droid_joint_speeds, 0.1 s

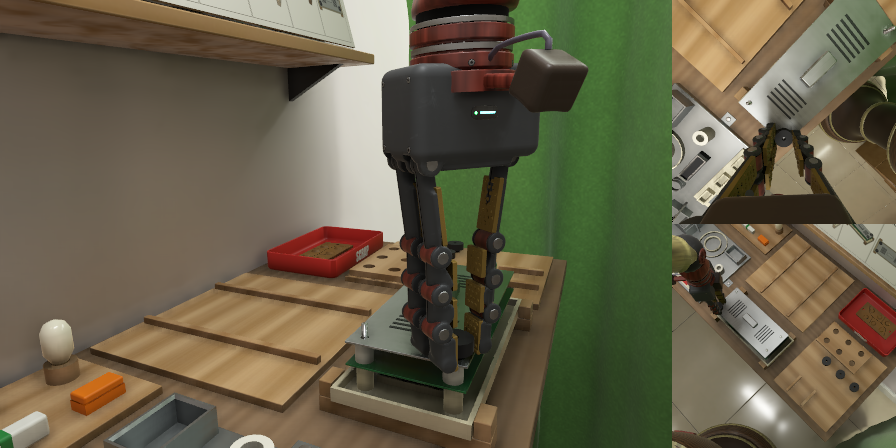R joints 6 17 37 92 0 35 74, 569 -50 904, -1 0 -100, -99 -17 1, 24. Torso joints 255. Camera 705 249 1056, -16 -96 -22, -98 18 -3

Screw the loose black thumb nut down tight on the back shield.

[0.00, 0.00, 0.00, 0.00, 0.01, -0.01, 0.52, 0.71, 0.000]
